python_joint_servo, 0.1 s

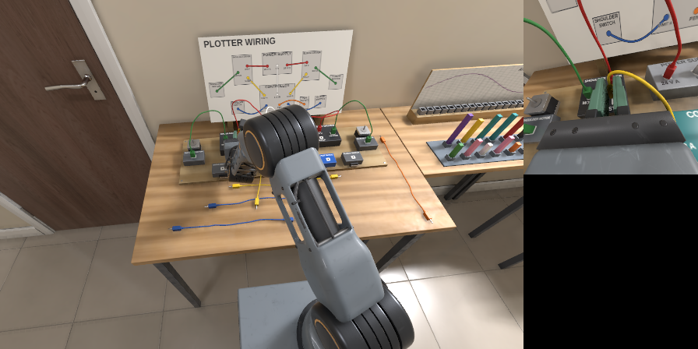R joints -21 50 102 -153 53 -13, 667 163 88, 98 0 -20, 0 -100 0, 11. Torso joints 471. Base. Head -7 52. Camera 15 158 693, 62 -7 -78, -11 -99 0
arm.servo_j([-0.370, 0.881, 1.774, -2.675, 0.920, -0.219])
arm.gripper.move(0.011)
torso.move(0.471)
base.move(0.000, 0.000, 0.000)
head.move(-0.114, 0.899)

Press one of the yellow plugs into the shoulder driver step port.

arm.servo_j([-0.371, 0.897, 1.767, -2.678, 0.929, -0.214])
arm.gripper.move(0.000)
